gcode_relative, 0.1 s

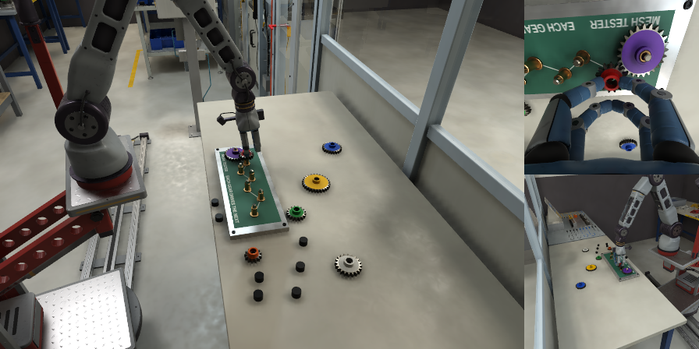R 721 -76 923, 10 -2 -99, 25 97 0, 17, tips 19 -16 145, 18 17 146, -18 5 141, -18 -5 141. Base. Camera 358 -970 1548, 33 73 -60, 91 -41 0

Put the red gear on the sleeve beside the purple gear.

G91 G1 X0.3 Y0.0 Z-2.3 A0.0 B0.0 C0.0 S2.5
